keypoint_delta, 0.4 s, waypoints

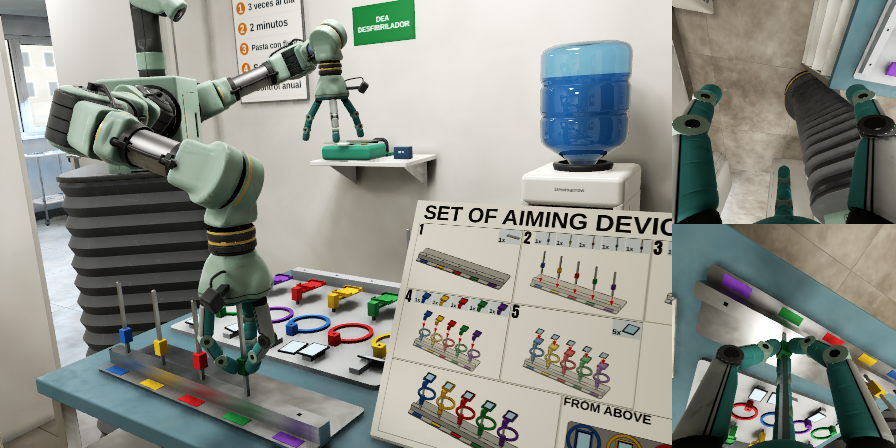R -140 328 713, 0 100 1, -80 -1 61, 12, tips 0 -13 145, 12 7 146, -13 7 146. L -11 100 1533, 0 100 0, 6 0 -100, 142, tips 0 82 147, 71 -41 147, -71 -41 147. Base. Camera 407, -1 21 98, 100 6 0

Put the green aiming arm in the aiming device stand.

R500514500491501508510501494t500504498i490496495m511496495 L500500500 B500500500
